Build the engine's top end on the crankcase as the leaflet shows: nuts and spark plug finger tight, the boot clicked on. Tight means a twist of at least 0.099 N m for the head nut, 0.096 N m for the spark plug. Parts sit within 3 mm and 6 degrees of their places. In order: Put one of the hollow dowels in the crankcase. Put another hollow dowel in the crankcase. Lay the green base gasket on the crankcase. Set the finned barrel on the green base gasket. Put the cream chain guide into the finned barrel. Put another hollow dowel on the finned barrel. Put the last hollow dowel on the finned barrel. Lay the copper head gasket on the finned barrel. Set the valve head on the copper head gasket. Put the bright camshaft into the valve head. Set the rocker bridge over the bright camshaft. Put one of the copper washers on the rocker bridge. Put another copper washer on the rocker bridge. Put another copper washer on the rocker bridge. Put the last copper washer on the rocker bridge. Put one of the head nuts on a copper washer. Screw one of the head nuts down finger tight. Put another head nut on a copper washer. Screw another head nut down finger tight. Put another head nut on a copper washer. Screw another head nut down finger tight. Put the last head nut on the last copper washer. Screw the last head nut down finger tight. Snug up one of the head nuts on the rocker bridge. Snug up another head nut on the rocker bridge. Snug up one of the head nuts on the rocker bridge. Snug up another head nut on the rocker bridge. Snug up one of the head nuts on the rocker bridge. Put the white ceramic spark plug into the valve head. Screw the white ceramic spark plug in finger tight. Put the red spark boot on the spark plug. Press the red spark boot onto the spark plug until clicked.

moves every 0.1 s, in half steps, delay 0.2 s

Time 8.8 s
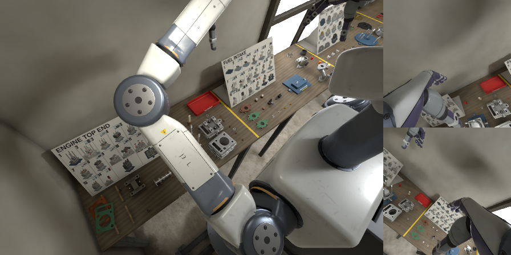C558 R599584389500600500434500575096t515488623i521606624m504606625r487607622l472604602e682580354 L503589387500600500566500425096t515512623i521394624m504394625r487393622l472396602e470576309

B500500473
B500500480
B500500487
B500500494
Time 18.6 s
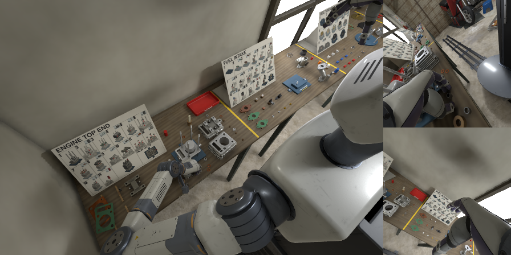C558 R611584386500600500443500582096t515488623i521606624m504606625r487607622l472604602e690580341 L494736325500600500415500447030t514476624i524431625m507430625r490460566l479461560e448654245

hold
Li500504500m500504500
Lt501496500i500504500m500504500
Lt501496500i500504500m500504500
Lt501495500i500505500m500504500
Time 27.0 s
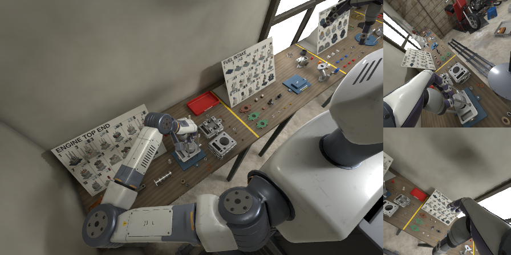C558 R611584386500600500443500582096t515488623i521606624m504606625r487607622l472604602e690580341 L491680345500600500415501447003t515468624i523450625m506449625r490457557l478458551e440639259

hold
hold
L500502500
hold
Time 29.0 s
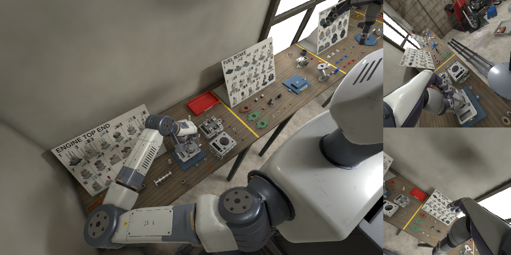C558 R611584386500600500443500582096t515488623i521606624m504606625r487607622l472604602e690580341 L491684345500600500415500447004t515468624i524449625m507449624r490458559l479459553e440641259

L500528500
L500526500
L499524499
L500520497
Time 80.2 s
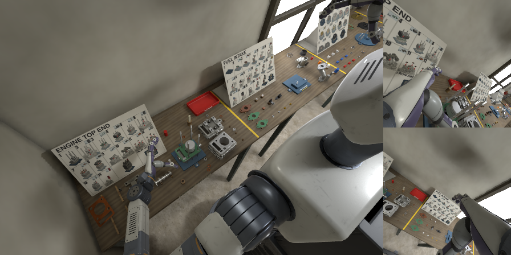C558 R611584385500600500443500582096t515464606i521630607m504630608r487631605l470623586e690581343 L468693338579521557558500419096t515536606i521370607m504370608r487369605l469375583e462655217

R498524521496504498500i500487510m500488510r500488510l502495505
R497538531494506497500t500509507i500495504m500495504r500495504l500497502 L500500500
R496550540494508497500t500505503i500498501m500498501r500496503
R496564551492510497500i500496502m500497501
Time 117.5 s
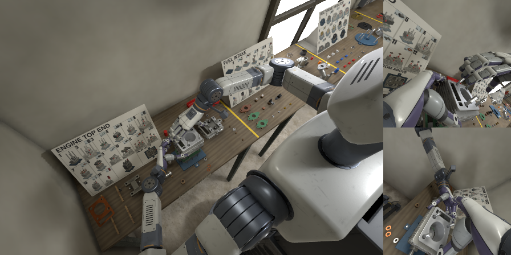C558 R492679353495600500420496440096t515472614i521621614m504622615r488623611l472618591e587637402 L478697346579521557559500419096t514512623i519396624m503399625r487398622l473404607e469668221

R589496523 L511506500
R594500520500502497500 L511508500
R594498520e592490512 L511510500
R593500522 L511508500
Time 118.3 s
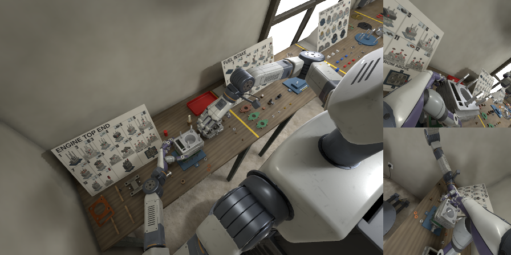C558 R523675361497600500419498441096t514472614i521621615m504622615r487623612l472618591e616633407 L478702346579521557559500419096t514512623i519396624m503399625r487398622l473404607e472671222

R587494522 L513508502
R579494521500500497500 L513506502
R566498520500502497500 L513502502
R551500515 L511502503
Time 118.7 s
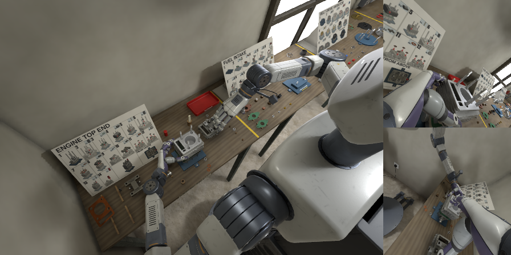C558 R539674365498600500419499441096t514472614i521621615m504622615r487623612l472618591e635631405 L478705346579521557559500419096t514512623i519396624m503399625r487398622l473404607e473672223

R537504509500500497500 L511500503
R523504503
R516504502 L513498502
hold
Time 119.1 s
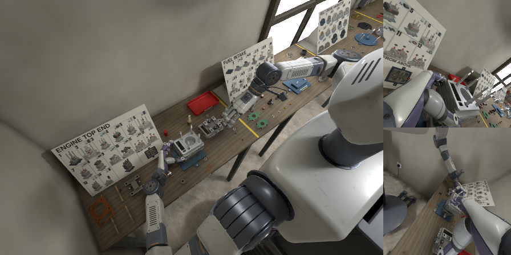C558 R548674368500600500419500442096t514472614i521621615m504622615r487623612l472618591e646628401 L478706346579521557559500419096t514512623i519396625m503399625r487398622l473404607e474673223

hold
hold
Lt505460504i502522504m500514500r500503500
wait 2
R506500500
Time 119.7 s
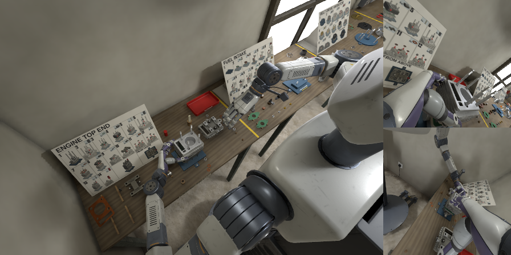C558 R549675368500600500419500441096t514472614i521621615m504622615r487623612l472618591e647628401 L478706346579521558559500419096t514512623i519396624m503399625r487398622l473404607e474673223

Lr500504501
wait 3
L513496502
L513500502
L513502502
L513504502
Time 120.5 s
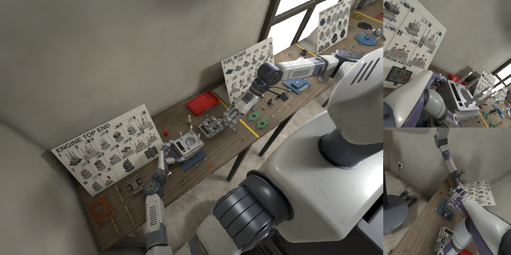C558 R549675368500600500419500441096t514472614i521621615m504622615r487623612l472618591e647628401 L478706346579521558559500419096t514512623i519396625m503399625r487399622l473404607e474673223

L514504500
L514504500
L513504502
L513504502
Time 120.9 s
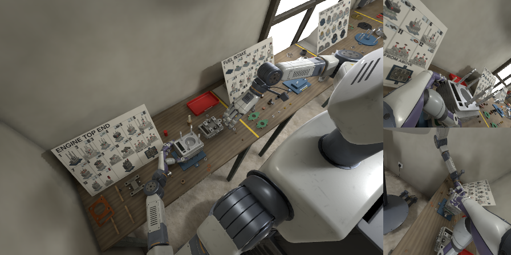C558 R549675368500600500419500441096t514472614i521621615m504622615r487623612l472618591e647628401 L478708346579521558559500419096t514512623i520396625m503399625r487399622l473404607e475674224

L513504502
L514506500
L514504500
L514502500
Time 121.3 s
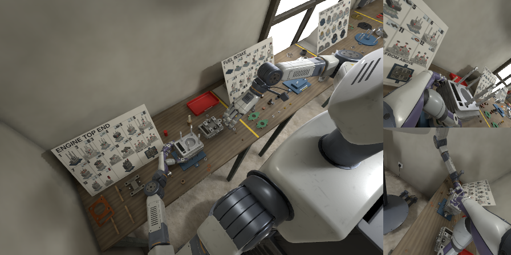C558 R549675368500600500419500441096t514472614i521621615m504622615r487623612l472618591e647628401 L478709346579521558559500419096t514512623i520396625m503399625r487399622l473404607e476675224

R504498502 L517504503t501461502i500520503m501513500r501502500
L521504508t500462502i500521503m501511501r501501500l500501500
L527506516t500464501i500514500r501501500l500501501
L511504514497502500500t501479497i500505498m500504500r500502500l500503501 B500500500
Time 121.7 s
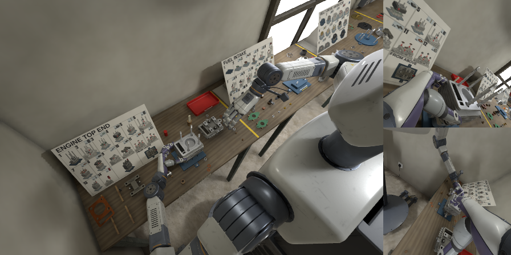C558 R549675367500600500419500441096t514472614i521621615m504622615r487623612l472618591e647628401 L477710345577521560561501421090t517506625i521400626m503403624r487402623l473404607e478676223

L510502513499498501500t502475489i500518493m500519498l500508502 B500500500
L507498507499500501500t503465482i500534489m500536495l500520502
Lt503473486i500530492r500502500l500529501
L504498502500502500500t501488494i500516495m501518497l500526500
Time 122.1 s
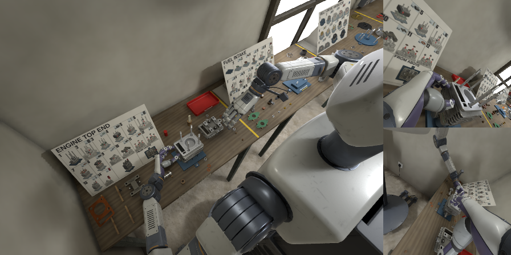C558 R549675368500600500419501441096t514472614i521621615m504622615r487623612l472618591e647628401 L474710343578521559560500420027t516465624i520426627m504419625r487404623l473409608e476675223

Lt502495498i499509497m501505499
Lt500522511i500494504m500498504r500502499l500504500
Lt500521511l500506500
Lt501518510i500495504m500499504r500502499
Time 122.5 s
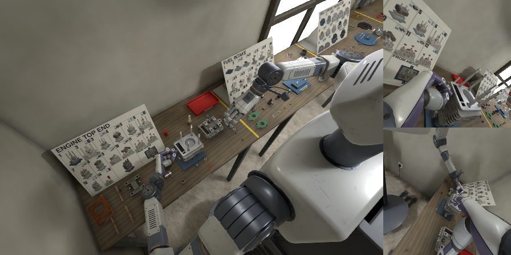C558 R550674368500600500419500441096t514472614i521621615m504622615r487623612l472618591e647628401 L475710344578521559560500420000t515443614i521450621m504449621r487406623l472440609e477675223

R501500499 Lt501504503i499502501m500502501r500504500l501506500
Lt500497500i500504500m500503500r500505500
Lt500495500i500506500r500505500e513508502
Lt501493497i500504498m500502499r500511500e528520503
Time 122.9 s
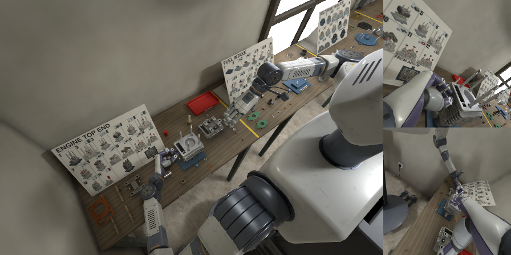C558 R549674368500600500419500441096t514472614i521621615m504622615r487623612l472618591e647628401 L474710343577521559561500421001t515462624i521444626m504448626r487409622l472446609e476675223

Lt502480491i499511495m501506497r500521500e544532505
Lt504469483i498517491m501509495r500530500e551536510
Lt504471485i498517492r500527500e552536514
L501496501t505481489i498512494m500504497r500512500l499499500e544526511
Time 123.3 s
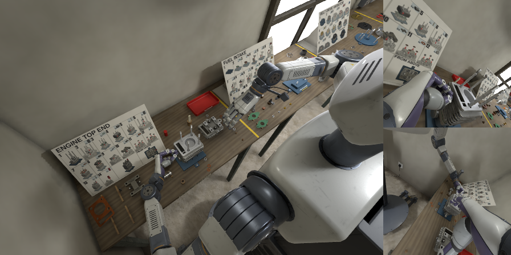C558 R549675368500600500419500441096t514472614i521621615m504622615r487623612l472618591e647628401 L474710343578521559561500420000t515454622i521449625m504451624r487423622l473447610e481678223

L494490494497500503500t503506502i499497500m500492502r500500499l499494500e518510499
L486480488497500506500t502526510i502482505m499485504r500493499l498489500e492488486
L478468483494500508500t500533511i502477505m499478504r500489500l500487500e471472475
L475458482491500511500t501531511i501480505r500491500l501490500
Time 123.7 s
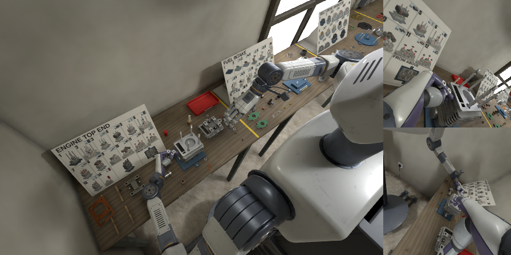C558 R550675368500600500419500441096t514472614i521621615m504622615r487623612l472618591e647628401 L474709344578522559560500420000t514434612i520459620m504456621r487445622l472445609e488683225

L479446490485500517500t501532511r500493500l501494500
L486440500483500522500t501532511i500482505m500491502
L496436510480500525500
L503436514478500529500i501481506
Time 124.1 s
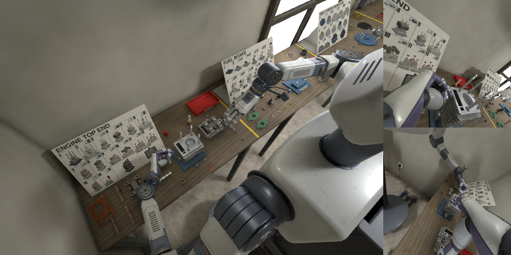C558 R549675368500600500419500441096t514472614i521621615m504622615r487623612l472618591e647628401 L470702340576531558561500420000t513441613i521454619m503441623r487434622l472432610e481676219

L507432513478502529500t501531511
L507428513478502529500i501480507
L505428514480500528500t501531511
L507432519478498529500i501481506
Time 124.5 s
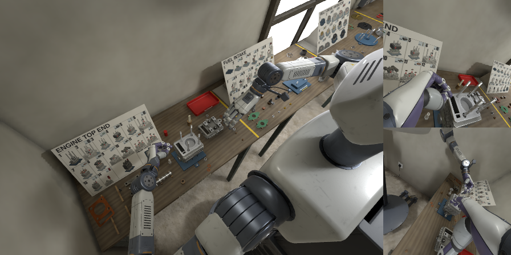C558 R549675368500600500419500441096t514472614i521621615m504622615r487623612l472618591e647628401 L470691342568552551560500420000t513442613i521454619m503441623r487432622l472431610e462656217

L508436523477498531500
L509444533477498531500t503519505i500488503m501498501
L512452544478500529500
L518464560478500529500
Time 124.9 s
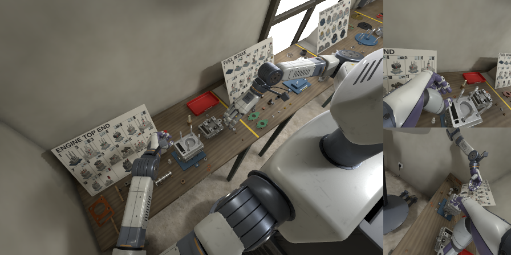C558 R550675368500600500419500441096t514472614i521621615m504622615r487623612l472618591e647628401 L471680345558569544560500420012t513463622i522440624m503434625r487432622l472431610e454649222

L525476576478500529500
L533486590478500529500
L537494597480500528500
L540498600481500526500
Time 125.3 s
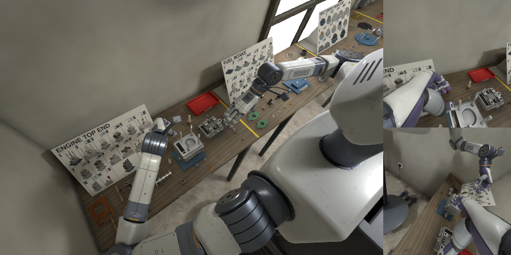C558 R549675368500600500419500441096t514472614i521621615m504622615r487623612l472618591e647628401 L473671355541586531561500421025t515473624i521433626m504433625r487432622l472431610e451658243

L540500597480500525500
L542504596480500525500
L542510596482498525500
L539524590484498524500
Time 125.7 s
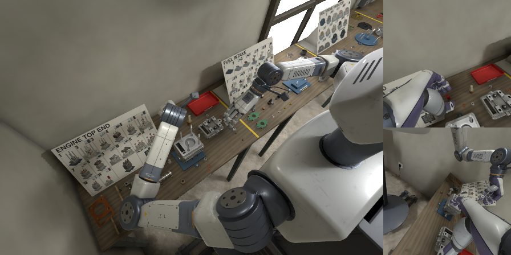C558 R550675368500600500419500441096t514472614i521621615m504622615r487623612l472618591e647628401 L479671371527594521561500420025t515473624i521433626m504433625r487432622l472431610e453662275

L534542581487500521500
L528562570490500515500e540496565
L520580558494500508500e536508540
L513588546e531518520
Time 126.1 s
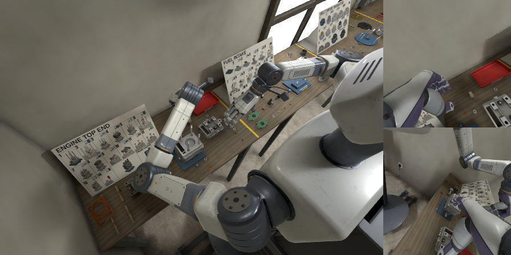C558 R550675368500600500419500441096t514472614i521621615m504622615r487623612l472618591e647628401 L486674388512599509561500421025t515473624i521433626m504433625r487432622l472431610e461659298

L509592533500500500500
L507586524
R500500500 L505576520
L505560517
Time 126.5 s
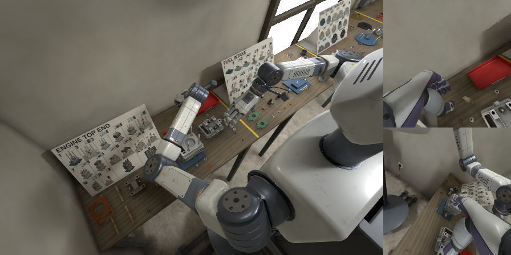C558 R550675368500600500419500441096t514472614i521621615m504622615r487623612l472618591e647628401 L489689399506600504561500421025t515473624i521433626m504433625r487432622l472431610e467662304

L505544514501500501500
L503532509
L501518507
L500510503
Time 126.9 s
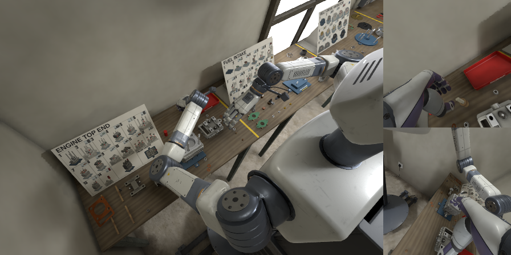C558 R550675368500600500419500441096t514472614i521621615m504622615r487623612l472618591e647628401 L490703403506600504561500421025t515473624i521433626m504433625r487432622l472431610e471666305

hold
L500502500
hold
hold
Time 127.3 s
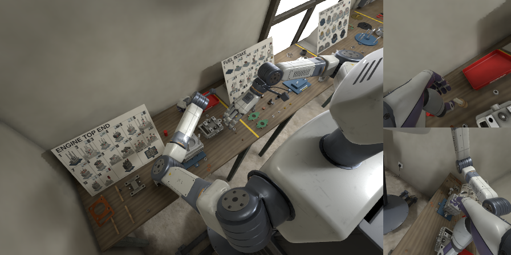C558 R550675368500600500419500441096t514472614i521621615m504622615r487623612l472618591e647628401 L491706404505600505561500421025t515473624i521433626m504433625r487432622l472431610e472666305

hold
hold
L499500501
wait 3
Li500498500
Lt500508502i499490502m500506496r500504498
Lt500521502i497476502m501519479r501518487l503511495
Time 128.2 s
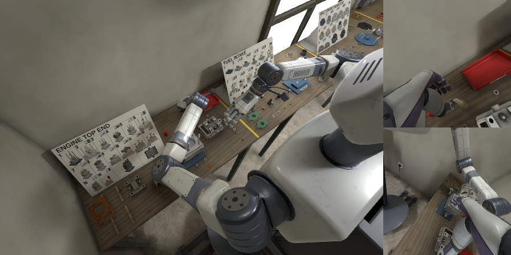C558 R550675368500600500419500441096t514472614i521621615m504622615r487623612l472618591e647628401 L490706404505600505561500421025t515473624i521433626m504433625r487432622l472431610e472666305

Lt500530500i495471499m502521463r503528466l507527480
Lt501530497i495473496m502515461r503521455l507529461
Lm501503474r502508461l505515461
Lm500501489r500499480l501503474
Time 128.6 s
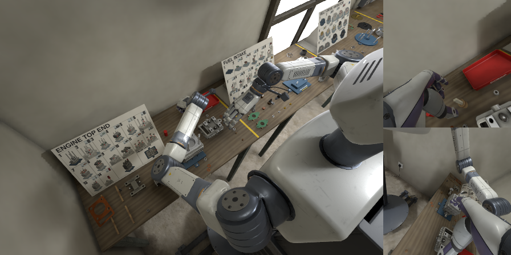C558 R550675368500600500419500441096t514472614i521621615m504622615r487623612l472618591e647628401 L490706404505600505561500421046t514492627i518410628m505452603r488452606l474446603e472666305

Lm500501494r500499493l500500490
Lm500500496l500500498
Lr500500499l500500498
Ll500500498
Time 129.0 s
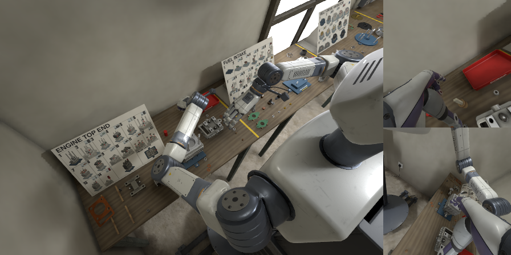C558 R550675368500600500419500441096t514472614i521621615m504622615r487623612l472618591e647628401 L490706404505600505561500421071t515511623i515395624m506457577r490460568l479461563e472666305

hold
Ll500500498
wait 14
Le494494503
L501500501e481478507
Le467458512
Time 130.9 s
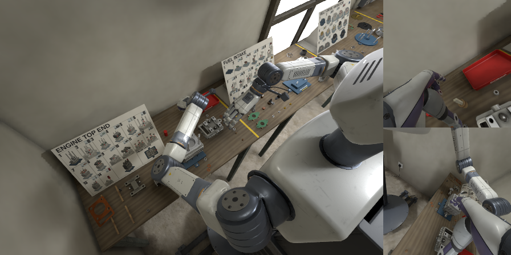C558 R550675368500600500419500441096t514472614i521621615m504622615r487623612l472618591e647628401 L490706404505600505561500421072t515512623i515395624m506456574r490460567l479461560e472666305

Le461446515
Le461442515
Le467440518
Le470438518
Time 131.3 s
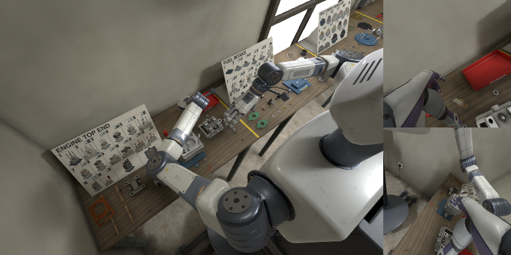C558 R550675368500600500419500441096t514472614i521621615m504622615r487623612l472618591e647628401 L491706405505600505561501421072t515512623i515395624m506456574r490460567l479461560e467660307

L499500499e478446515
Le488468508
hold
hold
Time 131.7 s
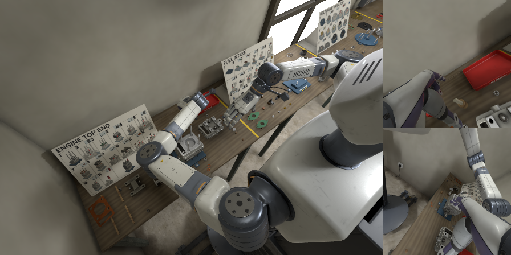C558 R550675368500600500419500441096t514472614i521621615m504622615r487623612l472618591e647628401 L490706405505600505561501421072t515512623i515395624m506456574r490460567l479461560e462649310

hold
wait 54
L500508500t500490501i500516501
L501514499t500489501i500517501
L501524499t500486501i500514501
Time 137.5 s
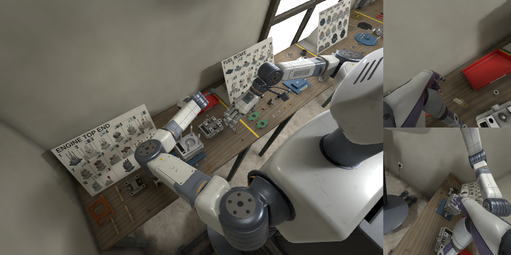C558 R550675368500600500419500441096t514472614i521621615m504622615r487623612l472618591e647628401 L490706404505600505561500421072t515512623i515395624m506456574r490460567l479461560e461647310

L501528499t500488500i500513500
L500534497t500488500i500513500
L500536497t500488500i500512500
L499534499t500489500i500512500
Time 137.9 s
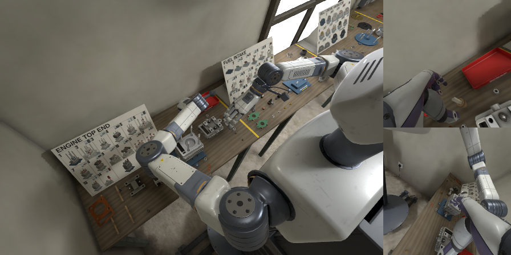C558 R550675368500600500419500441096t514472614i521621615m504622615r487623612l472618591e647628401 L490709404505600505561500421046t515496625i515414626m506456574r490460567l479461560e462649310

L500530500t500490500i500510500
L500522500t500491500i500505500
L500514500500498500500t500490500i500503500
L499508499t500497499i500506499r500500499
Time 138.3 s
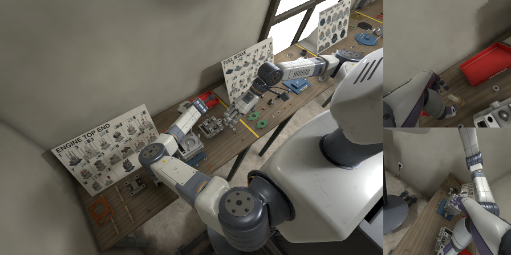C558 R550675368500600500419500441096t514472614i521621615m504622615r487623612l472618591e647628401 L490716404505600504561500421024t515483625i515430625m506456574r490460567l479461560e464652309

Lt501487497i502517496m500500497r500500497l500499498
Lt500496499i500503499m500501500r500500499l500499500
Lt501488497i501508497m500500498r500500498l500499499
Lt499504501i498491502m500500502r500500501l500500501
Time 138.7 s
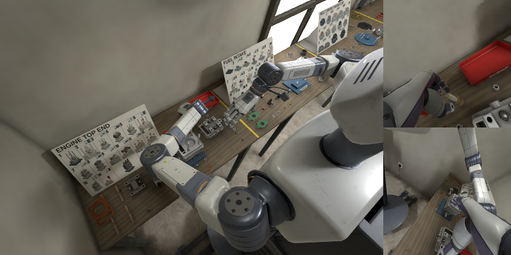C558 R550675368500600500419500441096t514472614i521621615m504622615r487623612l472618591e647628401 L490718404505600505562500421011t516473624i516439624m506456574r490460565l479461559e465653309

Lm500500501
Lr500500502
hold
Lt500501501
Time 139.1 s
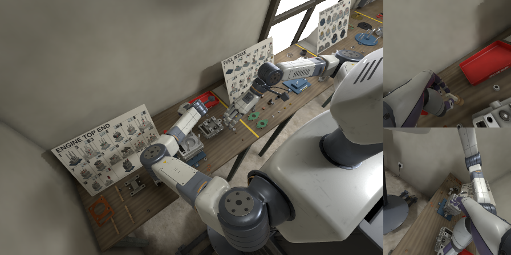C558 R550675368500600500419500441096t514472614i521621615m504622615r487623612l472618591e647628401 L490718404505600505562500421005t516468623i516440624m506456574r490460565l478461559e465653309

Li500499500
hold
Lt500494500i500504500
hold
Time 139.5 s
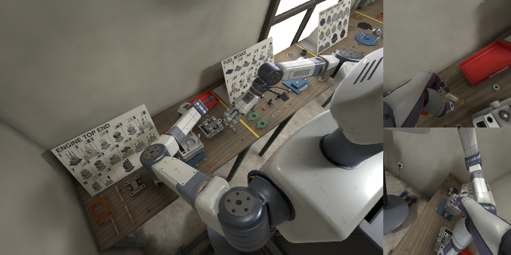C558 R550675368500600500419500441096t514472614i521621615m504622615r487623612l472618591e647628401 L490718404505600505562500421013t515473624i515435625m506456574r490460566l478461559e465653309

Lt500494500
Lt500495500i500504500
Lt500495500i500504500
Lt500495500i501504500
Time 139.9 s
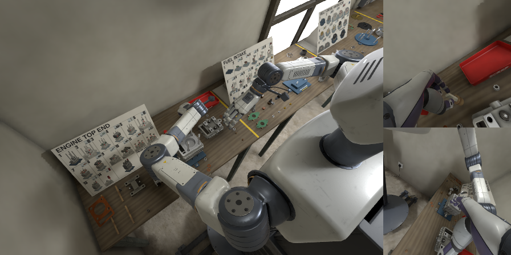C558 R550675368500600500419500441096t514472614i521621615m504622615r487623612l472618591e647628401 L490718404505600505562500421005t515468625i515438625m506457574r490460566l478461559e465653309

Lt500495500i501505500
Lt500495500
Lt500498499i500501499
Lt501494498i501505498m500500499r500500499l501500499
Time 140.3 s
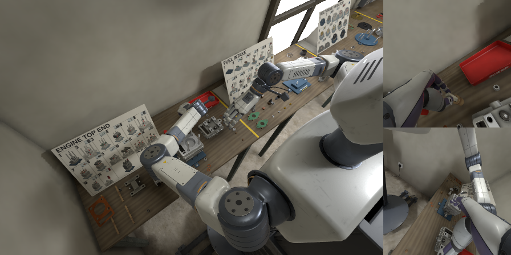C558 R550675368500600500419500441096t514472614i521621615m504622615r487623612l472618591e647628401 L490718404505600505562500421000t515463625i516442625m506457574r490460566l478461559e465653309

L500502500t501490496i501510496m500500497r500500497l501500497
Lt501489496i501511496
Lt501489496m500500497r500500497
Li502511496m500500497r500500497l500500498
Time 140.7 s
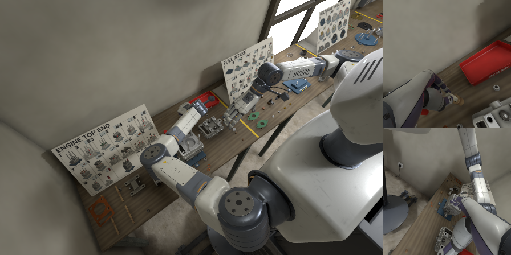C558 R550675368500600500419500441096t514472614i521621615m504622615r487623612l472618591e647628401 L490718404505600505562500421000t515461624i516443625m506456573r490460565l479461558e465653309

Lm500500497l500500498
Lm500500497r500500497l500499498
Lm500500497r500500497l501499498
hold
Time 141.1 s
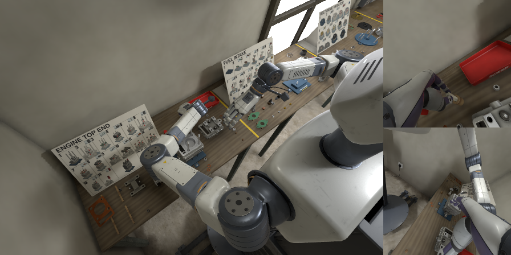C558 R550675368500600500419500441096t514472614i521621615m504622615r487623612l472618591e647628401 L490718404505600505562500421000t515460624i516443625m506456569r491460561l479461555e465653309

L501494501m500500497r500499497l500499498
L501486501e494488506
L503472500m500500497r499499498l499499498
L501460499
